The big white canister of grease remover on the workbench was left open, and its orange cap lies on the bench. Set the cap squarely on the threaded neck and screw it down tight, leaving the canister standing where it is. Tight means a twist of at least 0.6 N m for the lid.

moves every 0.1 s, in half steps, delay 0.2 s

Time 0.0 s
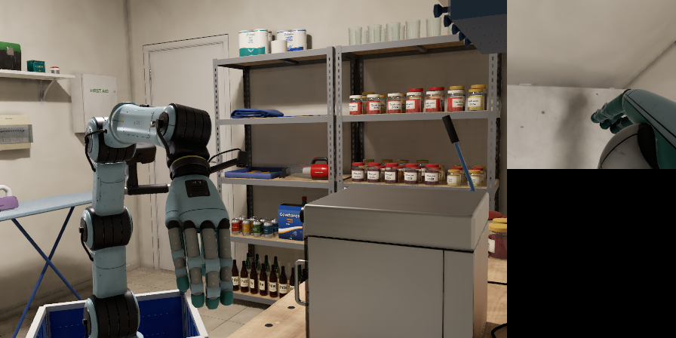C505 R484557432500600500526500403114t518487647i525624648m505625649r485625645l467623622e413506552

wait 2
Ri501500500r500488501l500497501
Ri502500500m502500500r500451492l502474508
Ri503500500r502431465l507437495
Rm502500500r503443437l509430461
Rr503475446l506456446
Rl501489459
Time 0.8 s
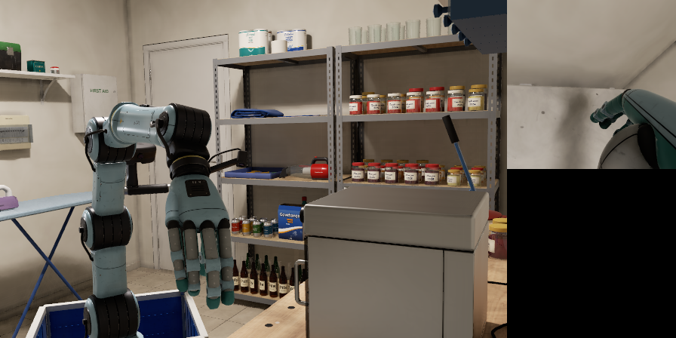C505 R484557432500600500526500403114t518487647i527624649m506625649r485573633l469589630e413506552

Rl500501485
Ri500499500l500501494
R498502517500498500500t500503501i500494501m500496500l501501497
R494504542500494500500t500507501i500491501m500493500
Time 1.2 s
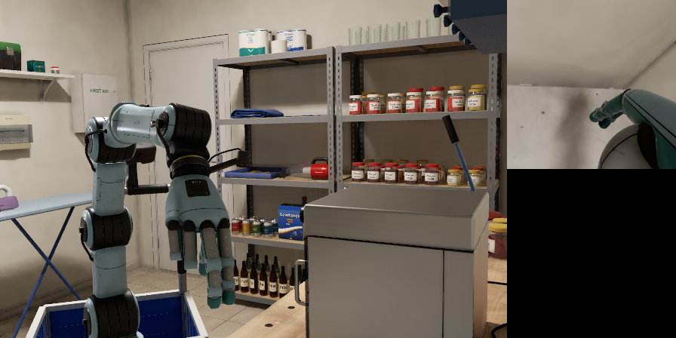C505 R484557432500600500526500403114t518487647i528624648m507625649r488548579l474545574e413506552

R490506576500490500500t500510501i500489500m500490500
R486510599500486500500t500510500i500490500m500490500l500500499
R487512620500484500500t500510500i500490500m500489500
R489512629500482500500t500510500i500490500m500489500
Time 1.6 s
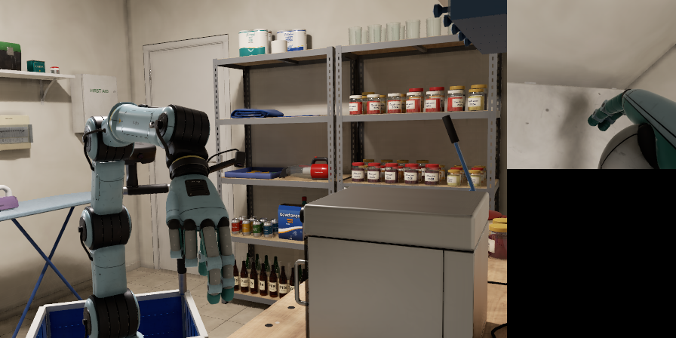C505 R483557438500600500529500404103t518495648i528613650m507617649r488547579l475546572e410505557

R492512636502480501500t500511500i500496500m500489500
R494514637502480501500t500504500i500496500m500495500
R498514637503480499500t500503500m500497500
R502514639503480499500t500502500i500499500m500498500r500500499
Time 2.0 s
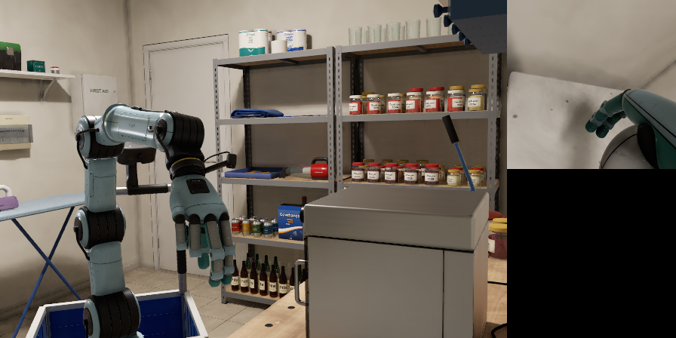C505 R481559459500600499539499408077t518508648i528602649m507603649r488547579l474546571e399504573

R506514639503480499500t500512499i500495499m500494499r500501497l501501498
R509514638502480501500t500501500i500499500m500499500r500501500l501500500
R513514638502480501500t500498500r500500501
R516514637503480499500i500502500
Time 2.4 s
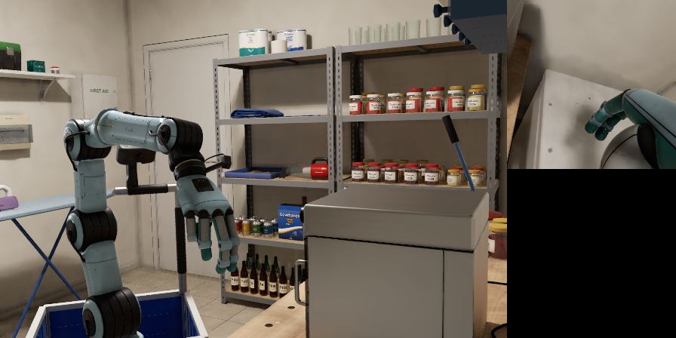C505 R481562483500600499549499413067t518513648i528599649m507598649r488548578l475547570e386506586

R521516637504480500500
R523516636504480500500
R530516637503480499500
R532514637503480499500
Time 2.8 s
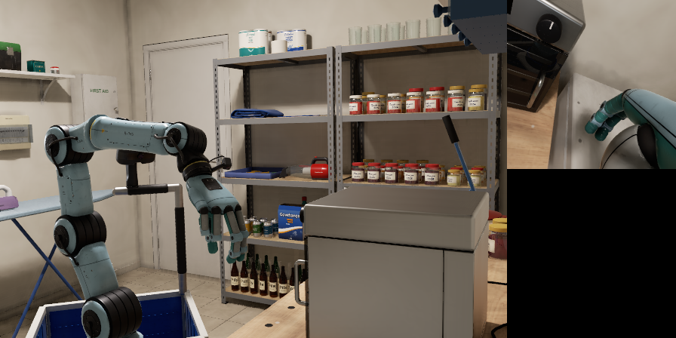C505 R484565507500600498559499419069t518512648i528599649m507599649r488548579l475546571e371510589

R535514636503480499500
R539514633504480500500
R540516634504480500500
R541516632504482500500
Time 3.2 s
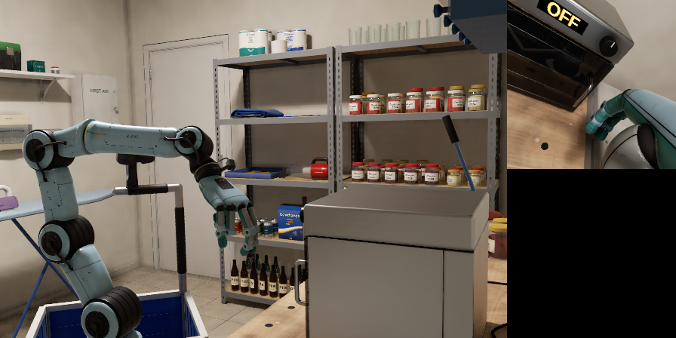C505 R489568530500600498568499427070t518512648i528599649m507599649r488548579l475546571e361512582

R542516635502482501500
R542516635502482501500
R542516635503480499500
R543516633504480500500
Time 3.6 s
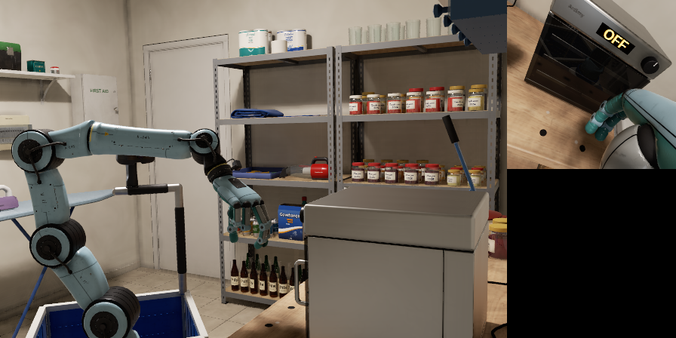C505 R496570553500600499576499435070t518512648i528599649m507599649r488548579l475546571e361512569

R543516633504480500500
R542516635504480502500
R542516635503480499500
R542516635503482499500
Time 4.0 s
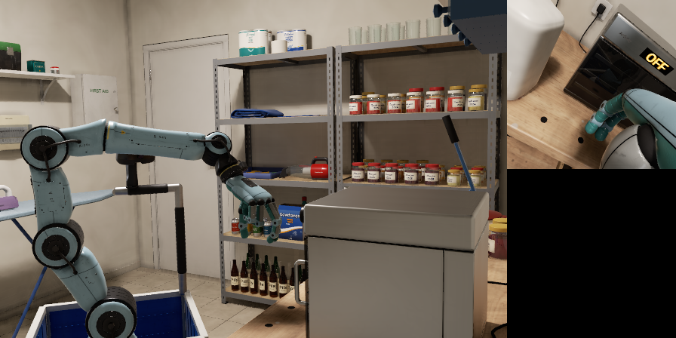C505 R503573576500600499583499444070t518512648i528599649m507599649r488548579l475546571e371509561

R543516633503482499500
R542516635502482501500
R543516633502480501500
R544516636503480499500
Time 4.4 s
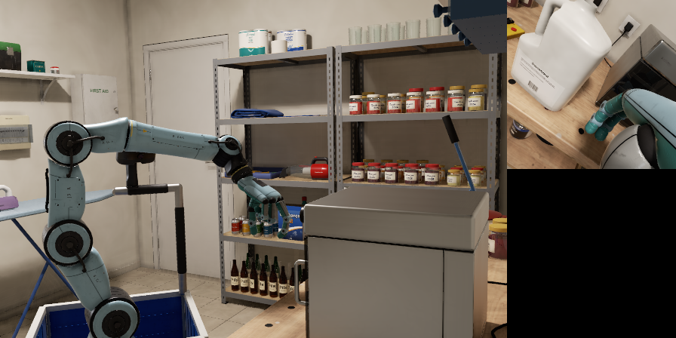C505 R510576599500600499588499453070t518512648i528599649m507599649r488548579l475546571e385507561

R545516634504480500500
R548516633504480500500
R554518630502482501500
R562518627503482499500
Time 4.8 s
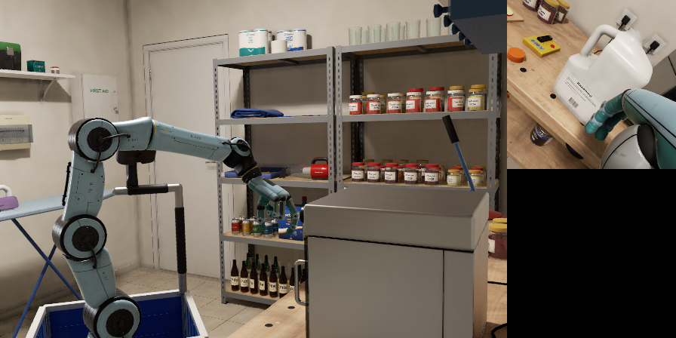C505 R517578622500600499593499464070t518512648i528599649m507599649r488548579l475546571e399506568

R574520622503482499500
R583520613503480499500
R597522600503480499500
R607520588503482499500
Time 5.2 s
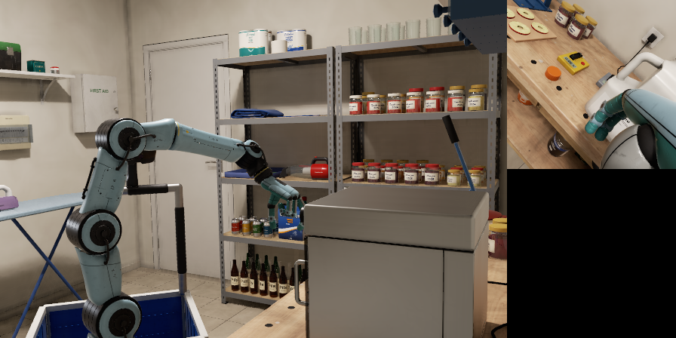C505 R527581644500600499597500475070t518512648i528599649m507599649r488548579l475546571e414507579

R620520572503484499500
R629520556503486499500
R636520537501486498500
R638520521501488498500
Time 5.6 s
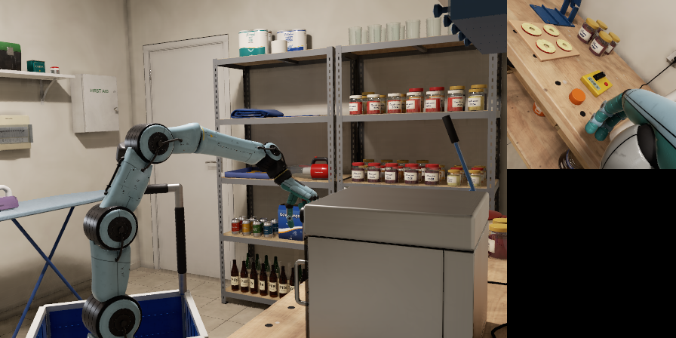C505 R544585659499600499599501485070t518512648i528599649m507599649r488548579l475546571e430511592

R638518504501490498500
R634516494502492496500
R620512486502494496500
R602512481
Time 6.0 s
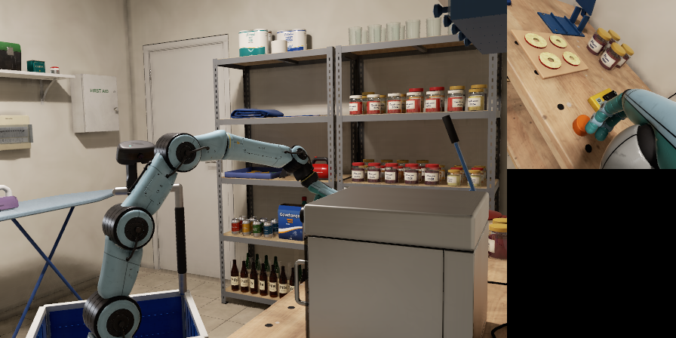C505 R564588664499600499600501492070t518512648i528599649m507599649r488548579l475546571e448519601

R572508483501498498500
R541506490
R516502495
hold
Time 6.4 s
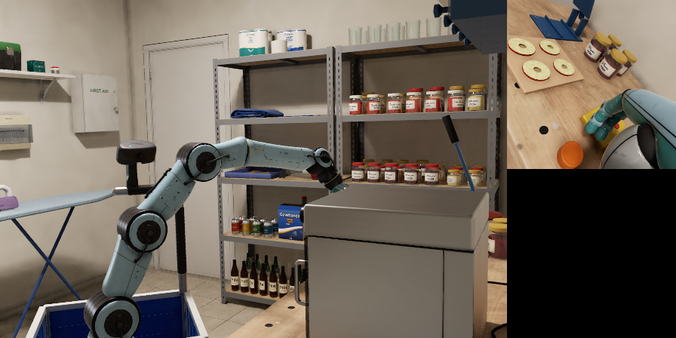C505 R584589662499600500600501496070t518512648i528599649m507599649r488548579l475546571e461526604

hold
R500502500t500501500i500499500
R505518503t500504500i500496500m500496500
R512536504t500505500i500498500m500498500
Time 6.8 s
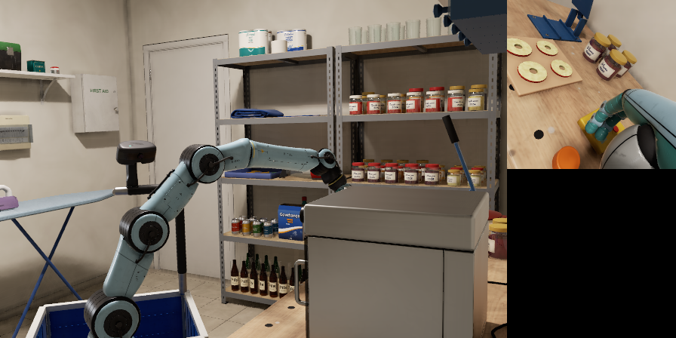C505 R587590661500600500600500496070t518512648i528599649m507599649r488548579l475546571e462526604

R518558505t501517499i500492500m500492499r500501497l500501498
R517568502t500501500i500498500m501498500r500501500l500501500
R512568502t500506499i500495500m500495499r500500499
R506562501t499494500i500502500m500502500r500500501l500499501
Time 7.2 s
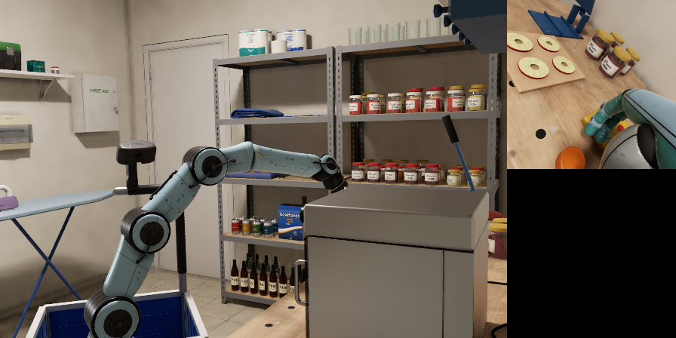C505 R589597662500600500600500496053t519523648i528593649m507593649r488548577l475547570e464528605

R502550501
R500540500r500500501
R499522502
hold
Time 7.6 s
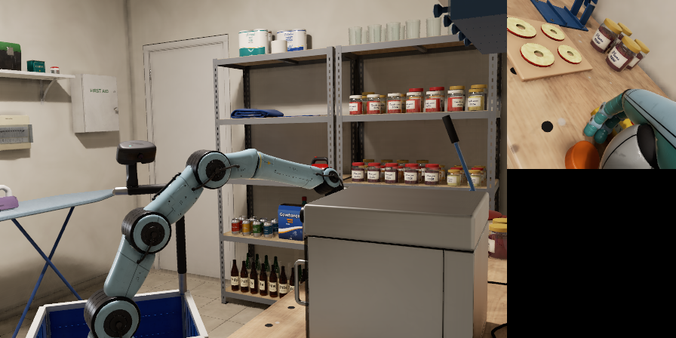C505 R591607662500600500600500496058t518518648i528594649m507594649r488548578l474546571e467531606

hold
hold
Rt500502500i500498500m500499500
Rt500506500i500495500m500495500
Rt500509500i500492500m500492500
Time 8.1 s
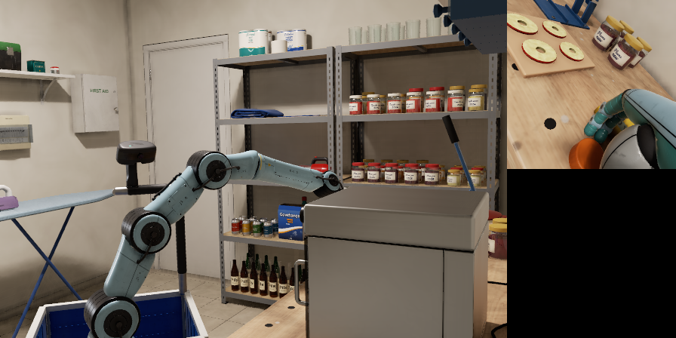C505 R590609662500600500600500496059t518517648i528595649m507595649r488548579l474546571e467531606

Rt500511500i500490500m500490500
Rt500510500i500489500m500490500
Rt500504499i500498499m500498499
Rt502520495i499493498m500493497r500500497l501501498
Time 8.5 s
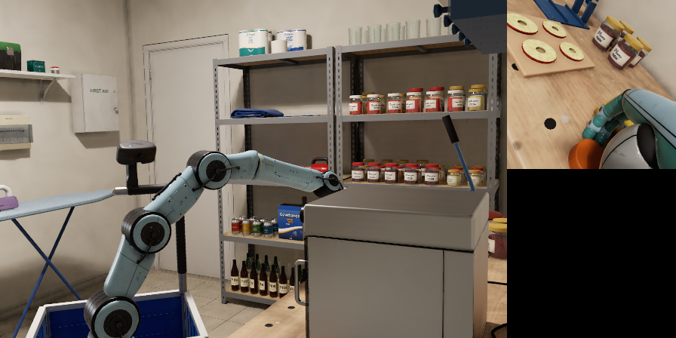C505 R590609662500600500600500496042t518526648i528585649m507586649r488548579l474546571e467531606

Rt504535488i498487496m500487494l501501497
R500496500t504536487i498483495m499483494r500500496
R500480500t503537487i498480495m499480494r500500497l501500497
R501456498500498500500r500500497l501500497
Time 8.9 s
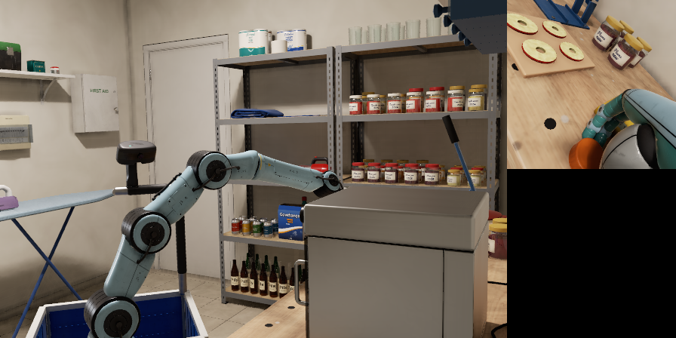C505 R590609662500600500600500496039t518529647i528585649m507586648r488548576l475547568e467531606

R502430496500494500500r500500497l500501497
R504410493500488500500r500501497l500500497
R504392488500478500500m500481493r500501497l500501497
R508380484500470500500r500501497l500501497
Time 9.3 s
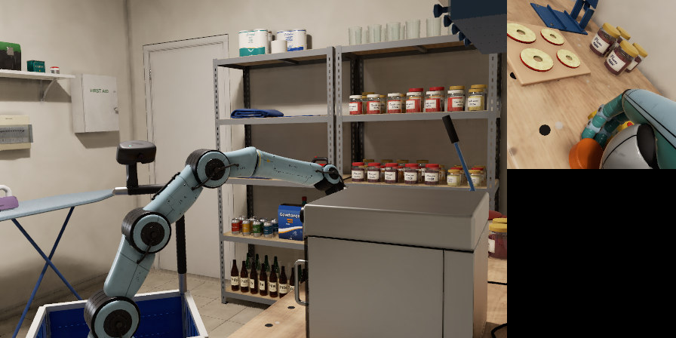C505 R591601662500600500600500498038t518529647i529584649m507585649r489548572l475548565e466530606

R509370478500462500500
R512370477500460500500r499501498l500501498
R511370479502458501500
R510370476502458501500
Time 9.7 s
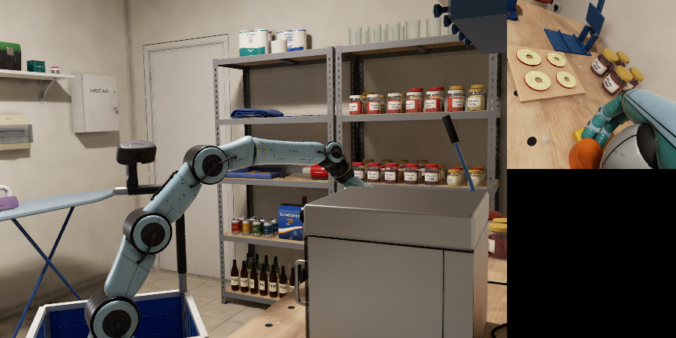C505 R592581659500600499599500516038t518529647i529584649m507585649r489549569l474549562e465527602

R508372472502458501500r500502499
R503374463500458500500
R497382453500456500500
R489394440502454501500
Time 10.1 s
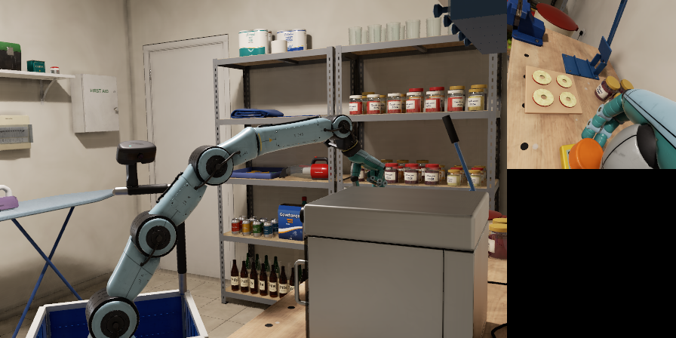C505 R594558655500600500591500540038t518529647i529584649m507585649r488551567l474549560e469527598

R480408426502454501500
R470424414501454503500
R462440401501456503500
R454458390501456503500
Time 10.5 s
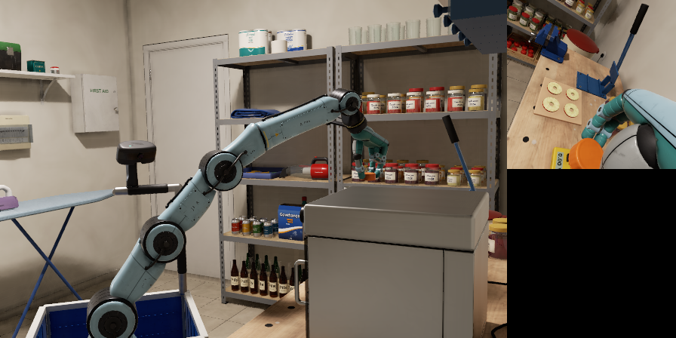C505 R592540644501600500577499564038t518529647i529584649m507585649r488551567l474549560e477531594

R447472382501460503500
R442488382499462502500
R444500387499468502500
R447508395499472502500
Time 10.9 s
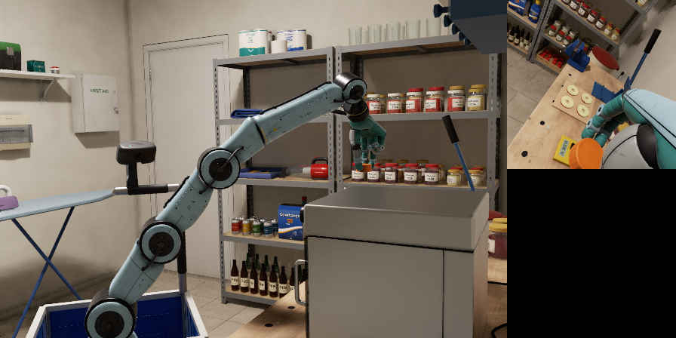C505 R584532626501600500558499581038t518529647i529584649m507585649r488551567l474549560e476528583

R454510411501478503500
R463510429499482502500
R476506456
hold
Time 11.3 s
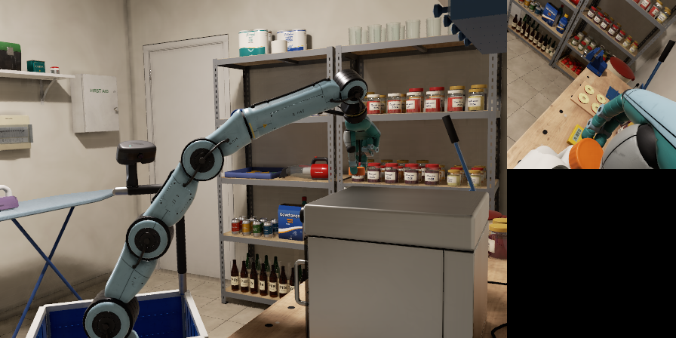C505 R575533608501600501544499590038t518529647i529584649m507585649r488551567l474549560e467521574

hold
R500500500499500502500
hold
hold
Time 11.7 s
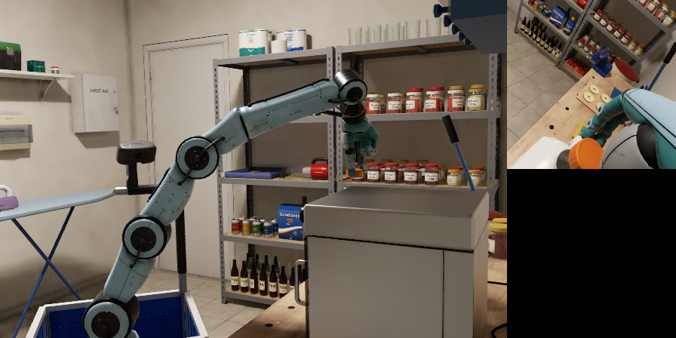C505 R573534604500600500541500591038t518529647i529584649m507585649r488551567l474549560e464519571

R496506500
R491512500
R487518500
R486518502500498500500
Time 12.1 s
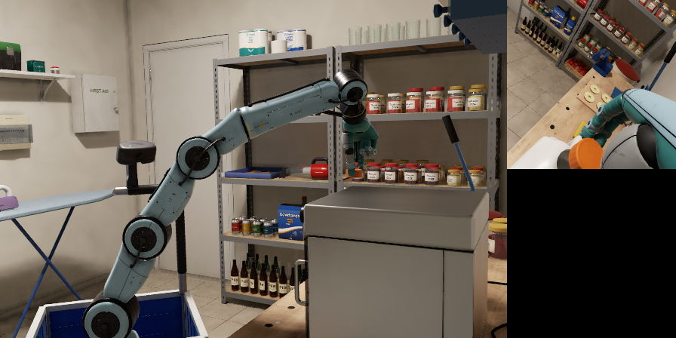C505 R573534604500600500541500591038t518529647i529584649m507585649r488551567l474549560e464519572

R488518501500486500500
R496518500500474500500
R500516500500464500500
R500512500500460500500
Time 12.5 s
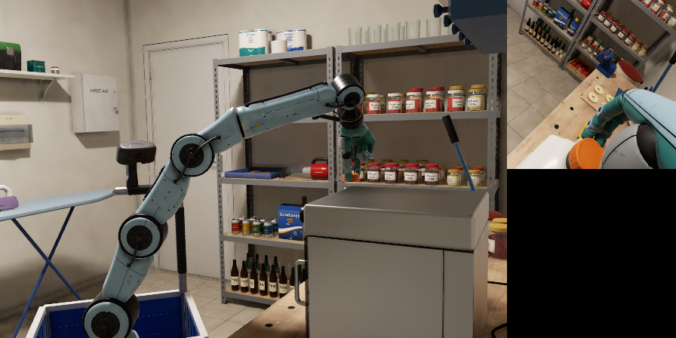C505 R570537605500600500539500592038t518529647i529584649m507585649r488551567l474549560e461518571

R502510501500460500500
R501506498501460503500
R500502500501460503500
R501504498499462502500
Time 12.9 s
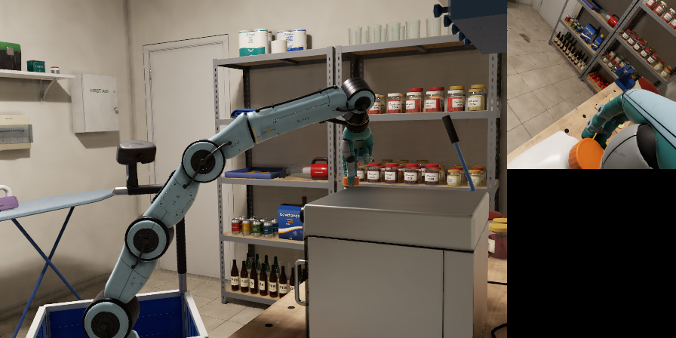C505 R570540605501600500517500598038t518529647i529584649m507585649r488551567l474549560e468522571

R500502500500472500500
hold
hold
Rt505537487i496480495
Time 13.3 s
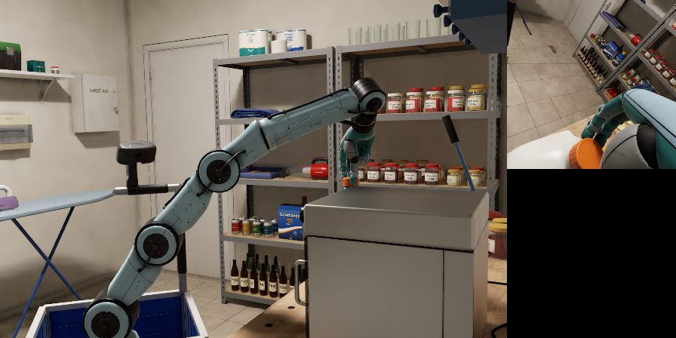C505 R571540604501600500494500600038t518529647i529584649m507585649r488551567l474549560e477528572

hold
R500502500
R500512500
R499520502499504502500
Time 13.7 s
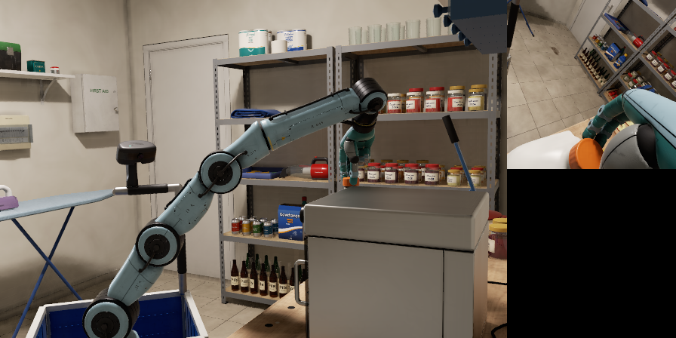C505 R570540604500600500493500600038t519529648i527584649m507585649r488551567l474549560e479529572

R497518501499522502500
R497508501500546500500
R497506501500570500500
R497506501500584500500
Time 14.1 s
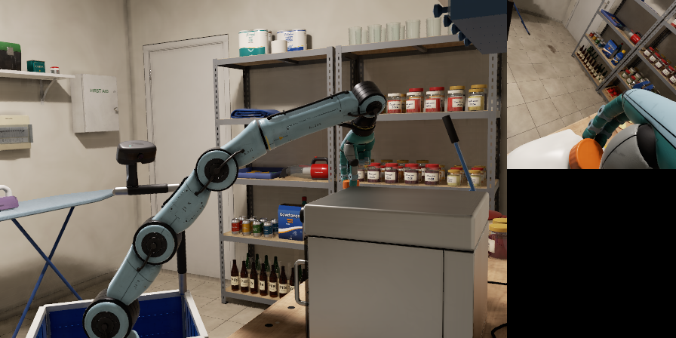C505 R570542605499600500500500600038t518528648i527584649m506585648r488551567l474549560e476527572

R497506501498592499500
R497506501499596497500
R497506501499596497500t504537487m501481493
R497506501499596497500
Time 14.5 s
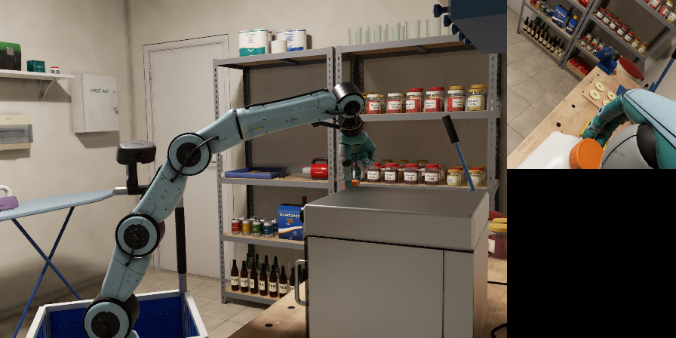C505 R570542605499600500547501588038t518529648i527584649m506585648r488551567l474549560e459517571

R497506501498596499500
R497506501496596498500
R497506501496596498500
R497506501496596498500
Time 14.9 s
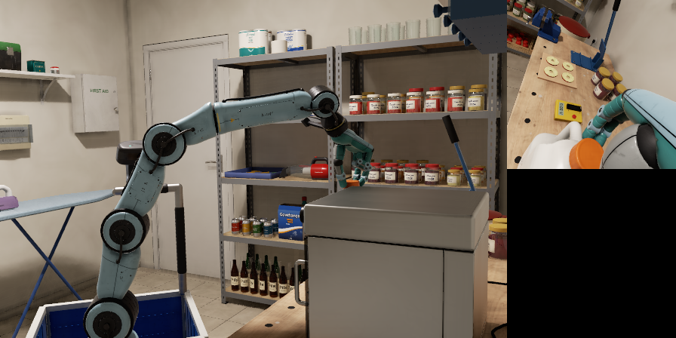C505 R570543605499600501588500548038t517529647i528584649m508585648r488551567l474549560e442510574

R499506502498596499500
R499506502497596501500
R499506502497598501500
R499506502497598501500
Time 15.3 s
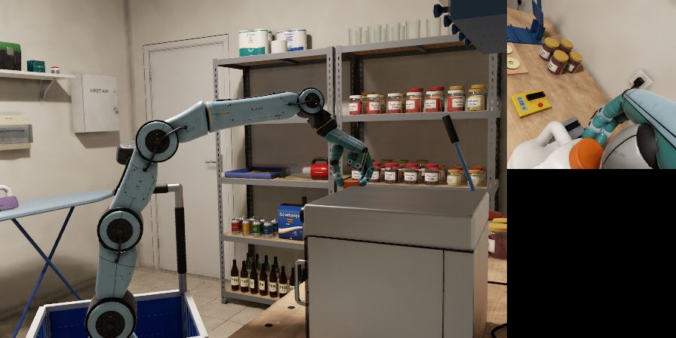C505 R570543605500600501600500494038t518529647i528584649m508585648r488551567l474549560e436508577

R499506502497598501500
R499506502497596501500
R499506502498596504500
R499506502498594504500
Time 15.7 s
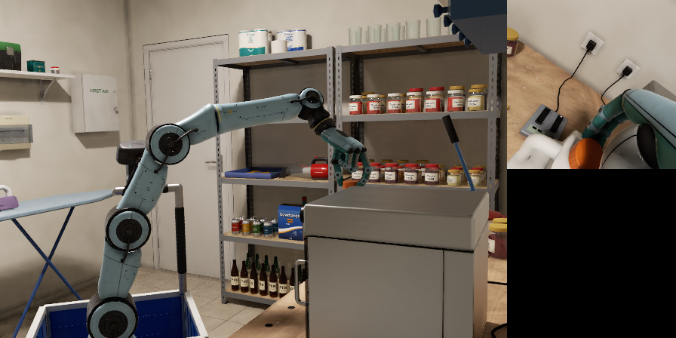C505 R570543605501600501580500440038t518529648i528584649m508585648r488551567l474549560e442511583

R499506502498588504500
R499506502498574504500
R497506501498550504500
hold
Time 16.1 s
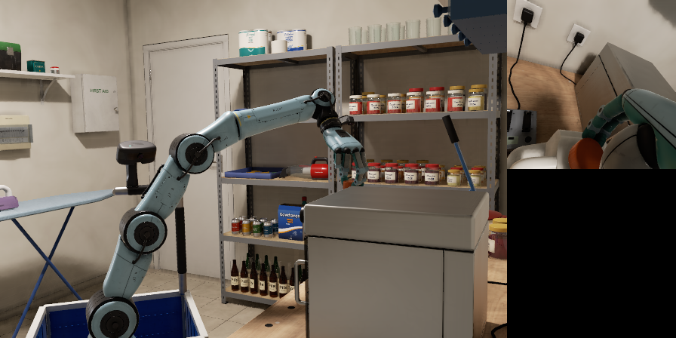C505 R571543605501600500537500407038t519529648i528584649m508585648r488551567l474549560e457518592

hold
hold
Rt501537487i498480494
Rt501528491i498485496m499486495
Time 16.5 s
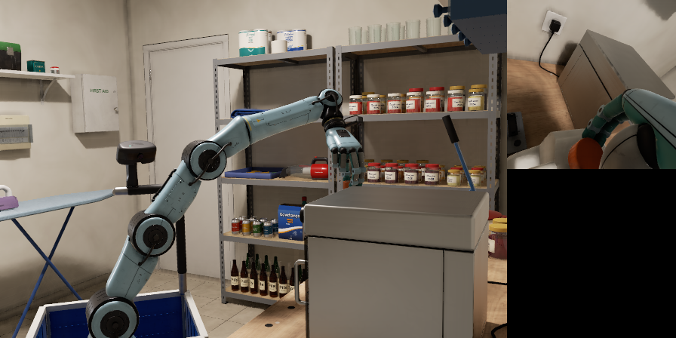C505 R571543605501600500522500403038t519529648i528584649m508585648r488551567l474549560e465523595

R497504501t500510498i499495499m500495499
R499504502t500499500i499500500m501500500
R499502502i499501500m500501500
R499502502500496500500
R499500502500470500500t500499500i500501500m500501500
R502498501500440500500t500498500i500502500m500502500
R500496500502408501500t499492500i500506500m500507500r500498503l500499502
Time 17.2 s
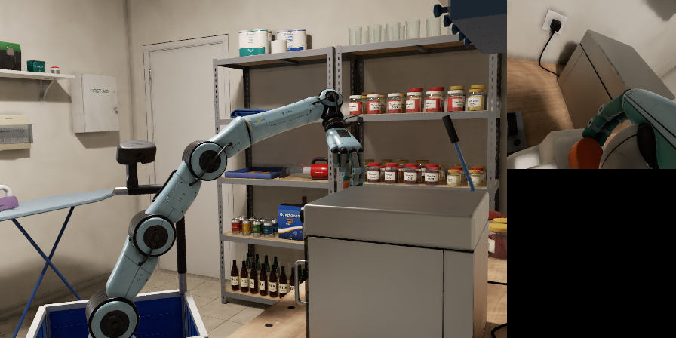C505 R571543605500600500524500403043t519526648i528587649m508587649r488551567l474549560e465523596

R499498502503388499500t499492500i500506500m500508500r500497504l500499504
R497496501503378499500t499495500i500503500m500504500r500496505l501498507
R496496500502376496500r500499506
R496496500502380496500m500498500r500500505l500500504
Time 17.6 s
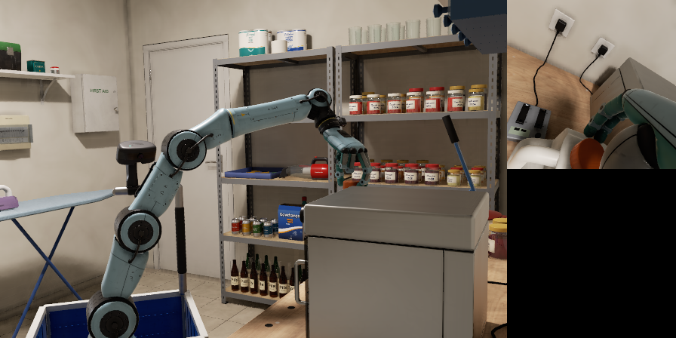C505 R571543606498600500570501429057t519519648i528593649m508595649r488549570l474548563e452515589

R496496500503386495500r500501504l500500502
R498496499505392496500r500500503l500500502
R499496497504398497500
R500498496504398497500r500500502l500500501
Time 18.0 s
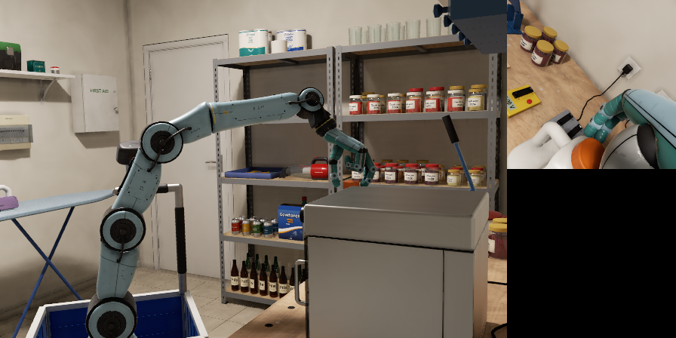C505 R570543606498600499600502492057t518518648i528593649m508593649r488548577l474547569e438509579

R499496497504396497500l501499501
R499498497504392500500
R499498497504396500500
R501498498504404500500
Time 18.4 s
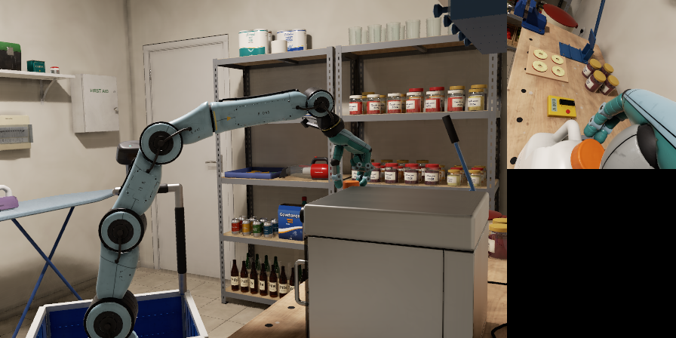C505 R570543606500600498586501551057t518518648i528593649m508593649r488548579l475547571e440509575

R501498498503432499500
R501498498502462501500
hold
hold
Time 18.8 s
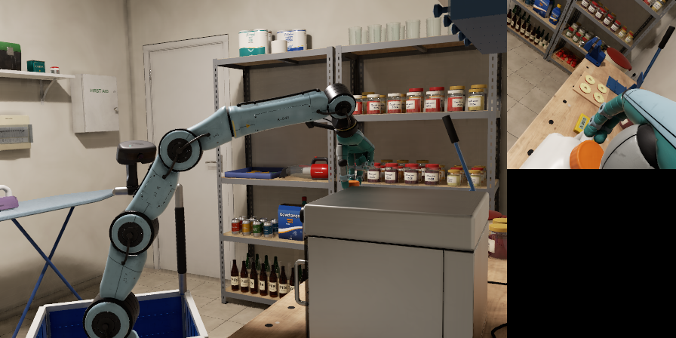C505 R570543605501600499550500587057t518518648i528593649m508593649r488548579l475546571e453514572

hold
Rt500501500i500499500
Rt500504500i500495500m500496500
Rt500508500i500492500m500493500
Rt500510500i500490500m500490500
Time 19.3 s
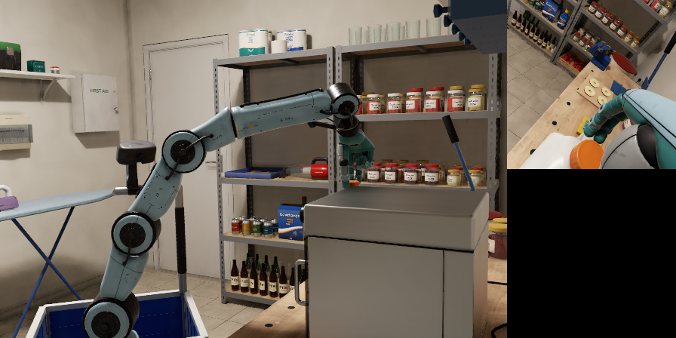C505 R570543605500600500547500588056t518518648i528592649m508593649r488548579l475546571e455515572

Rt500511500i500495500m500489500
Rt500501500m500499500
Rt501516496i499491498m499493497r500500497l500501498
Rt502531490i498484495m499486494r500500496l500500497
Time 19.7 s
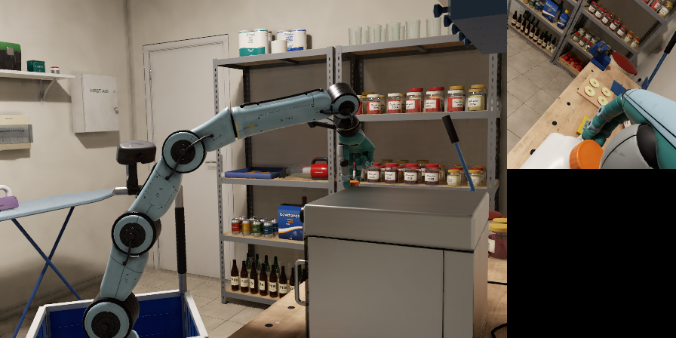C505 R570543605500600500547500588041t518526648i528584650m508585650r488548579l475546571e455515572

Rt503538487i498481494m499482493l501500497
Rr500500496l501501497
R502500501500502500500t503538487i498480495m500481494l501501497
R502502501500528500500r500500497l500500497
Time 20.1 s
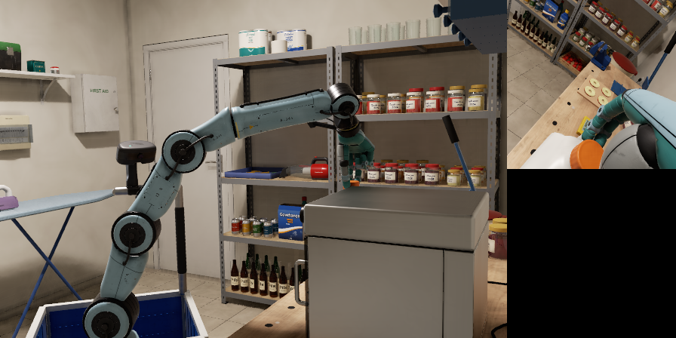C505 R570543605500600500547500588038t519528648i528583649m507585648r488548575l475546568e455515572

R501504503500562500500r500501497l500500497
R499506502500590500500
R499510502500602500500t503537487r499501497l500501497
R501512503498604499500
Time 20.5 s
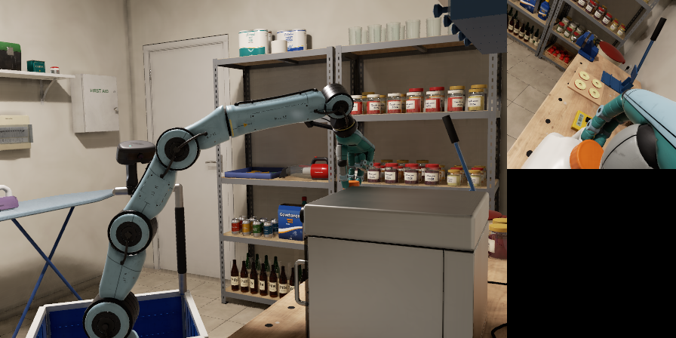C505 R570543605499600500564500577038t518528648i529582649m508585649r489548571l475547564e451513572

R502514501498604499500t504535488i497482495m499482494r500501497
R502514501498604499500l500501499
R500514500498604499500
R501514503498604499500t504534489r499502499l500501499
